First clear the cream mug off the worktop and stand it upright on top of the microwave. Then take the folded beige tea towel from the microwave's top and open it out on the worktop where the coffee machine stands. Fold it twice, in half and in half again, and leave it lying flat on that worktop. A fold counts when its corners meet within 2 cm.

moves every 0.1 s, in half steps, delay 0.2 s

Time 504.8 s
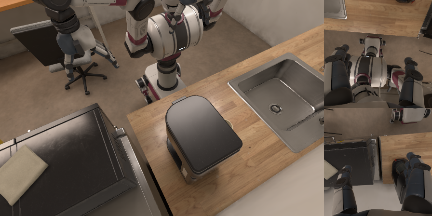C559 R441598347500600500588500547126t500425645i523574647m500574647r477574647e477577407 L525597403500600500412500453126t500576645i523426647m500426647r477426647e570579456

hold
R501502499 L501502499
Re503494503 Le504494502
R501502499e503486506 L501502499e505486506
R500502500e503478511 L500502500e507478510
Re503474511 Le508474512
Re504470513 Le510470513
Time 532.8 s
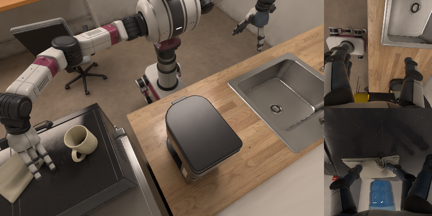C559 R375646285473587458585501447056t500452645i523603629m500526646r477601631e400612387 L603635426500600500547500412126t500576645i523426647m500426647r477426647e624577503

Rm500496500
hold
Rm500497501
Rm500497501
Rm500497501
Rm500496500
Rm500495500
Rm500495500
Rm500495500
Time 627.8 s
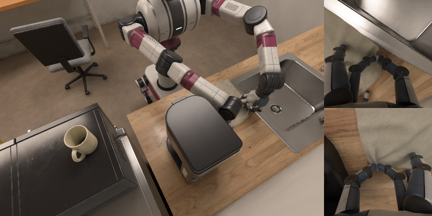C559 R564699331500600500588500547000t500488644i523578645m500505646r477578645e505631384 L613699363501600499581499441000t500508645i523422645m500491647r477411640e609622440

Rt500508496i500506497m500487492r500507497 L501506499t500493495i500494497m500515492r500496497
R500504497t500495499i500517490m500506498r500514492 L503506497t500509499i500483490m500496498r500494495
Rt500485500i500518489m500520500r500518489 L504506496t500520500i500482489m500483500r500488491
R499502499t500483501m500522501r500516490 L506504495t500523501m500479501r500488491
Rt500482502i500512491r500514490 L504502496t500523501i500488491
R497502497t500486501m500511501 L504504496t500519501m500488501
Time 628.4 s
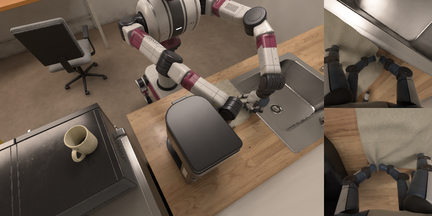C559 R564699331500600500588500547006t500486643i523591638m500510645r477589639e505632384 L613699362500600500581499441006t500512643i523409638m500488645r477406636e609623440

Rt500489501m500507501 L506504497t500513500m500492501
L506504497t500509500m500493501
R499502499t500496500m500502500 L507504496t500501500m500502500
R499502499t500506499i500499501m500493499r500499501 L509504497t500493499i500502502m500511498r500504503
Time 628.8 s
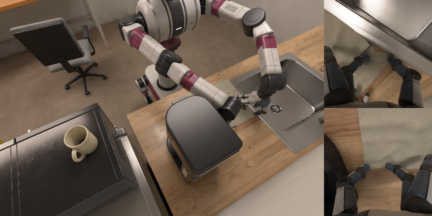C559 R563699331500600500588500547039t500469645i523602630m500526646r477602629e505631384 L614699361500600500581500441043t500533644i523398630m500472646r477398629e608623439

R499502499t500514497i500496503m500484496r500496503 L509504497t500487498i500505504m500521495r500506505
R497502497t500504500i500500499m500500501r500500499 L509504497t500484497i500508506m500523493r500506505
Rt500503500i500501499m500497500r500501499 L507502499t500489498i500507505m500514496r500506505
R499500499t500506499i500497502m500492498r500497502 L506500497t500495500i500506505m500502501r500506505
